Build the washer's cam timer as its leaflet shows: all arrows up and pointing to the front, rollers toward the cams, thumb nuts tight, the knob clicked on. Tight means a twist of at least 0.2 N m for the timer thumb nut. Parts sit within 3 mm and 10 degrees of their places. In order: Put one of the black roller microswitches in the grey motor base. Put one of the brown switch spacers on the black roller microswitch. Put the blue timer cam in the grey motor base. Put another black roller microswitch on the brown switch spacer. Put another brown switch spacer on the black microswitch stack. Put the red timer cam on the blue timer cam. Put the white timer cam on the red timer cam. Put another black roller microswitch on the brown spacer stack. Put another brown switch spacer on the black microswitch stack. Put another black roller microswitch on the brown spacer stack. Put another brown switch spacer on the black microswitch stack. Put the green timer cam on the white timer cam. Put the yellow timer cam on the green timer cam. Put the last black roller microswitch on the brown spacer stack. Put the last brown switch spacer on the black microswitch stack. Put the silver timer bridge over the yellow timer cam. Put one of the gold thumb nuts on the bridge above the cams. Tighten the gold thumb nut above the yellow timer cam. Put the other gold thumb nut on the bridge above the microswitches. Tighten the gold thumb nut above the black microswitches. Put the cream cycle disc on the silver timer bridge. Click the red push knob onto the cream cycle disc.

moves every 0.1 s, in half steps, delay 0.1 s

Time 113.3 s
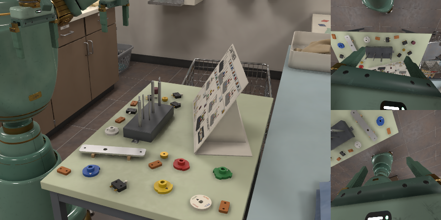C526 R409575499500600500446500416110e345534470 L453577582500600499553500585110e455537653

hold
B501500501
B503501503
R500500500 L500500500 B506502505
B509502507
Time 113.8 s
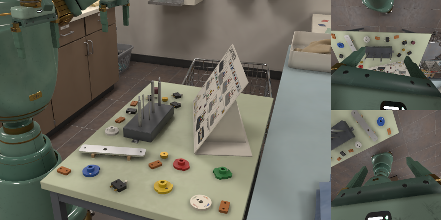C526 R411575499500600500447500416110e346534469 L454577583500600499553500585110e455537653

B512503510
B515504513
B517504515
B520505517
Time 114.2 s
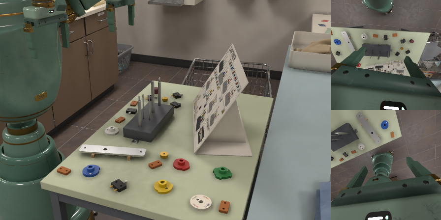C526 R419575500500600500449500414110e354534468 L460577585500600500550500587110e458537655

B522505518
B523506519
B524506521
B525506521
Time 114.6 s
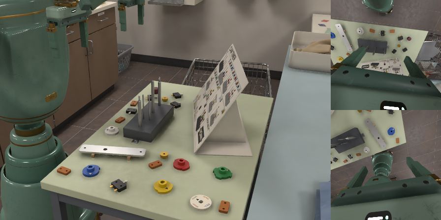C526 R434575501500600500454500411110e370534466 L470578588500600500545500589110e464537659

B526507522
B527507522
B526507522
B525507522
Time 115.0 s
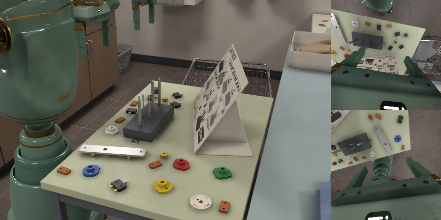C526 R451575504500600500460500408110e389534465 L481578593500600499539501592110e470537663

B525506521
B524506520
B521506518
B519505516
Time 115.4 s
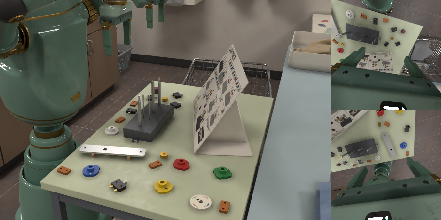C526 R467575508500600500466500406110e408534465 L491578599500600500533500594110e476537668

B518504515
B515504513
B512503510
B509502507
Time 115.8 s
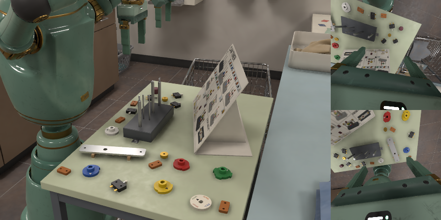C526 R477575511500600500470500405110e421534466 L498578603500600500529500596110e480537672

B506501505
hold
hold
hold
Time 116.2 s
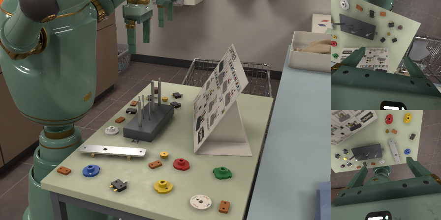C526 R480575512500600500471500404110e426534466 L500578604500600499528501596110e482537673

hold
hold
R499500499500500500460 L500500500500502500460
R496502498500500500460 L499502501500506500460
